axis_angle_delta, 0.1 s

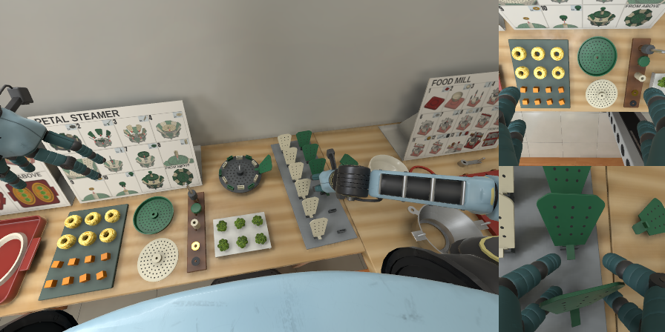R 394 -318 60, 46 -20 -86, -2 -98 21, 38, tips 18 -27 131, 19 27 131, -19 27 131, -19 -28 131. L 368 322 322, 0 0 -100, 0 -100 0, 112, tips 19 66 131, 19 -66 131, -19 -66 131, -19 66 131. Base. Head -9 57. Camera 121 -10 640, 53 -8 -84, -15 -99 0

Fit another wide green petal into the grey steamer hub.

right position: 0.0 -0.1 -0.1; rotation: -0.82 0.37 -0.43 2.3; gripper: 3.9; index: 0.0 0.0 0.0; middle: 0.0 0.1 0.0; ring: 0.0 -0.1 0.0
left position: 0.0 0.0 0.0
base: 0.0 0.0 0.0
head: 0.1 0.0
